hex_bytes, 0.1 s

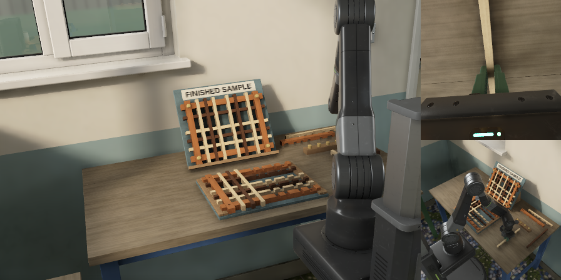R 472 662 1376, 0 100 0, 96 0 30, 11. Base. Camera 1481, -2 36 93, 100 6 0

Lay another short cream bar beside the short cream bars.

7FD7FF7C7800800800FF5800800800
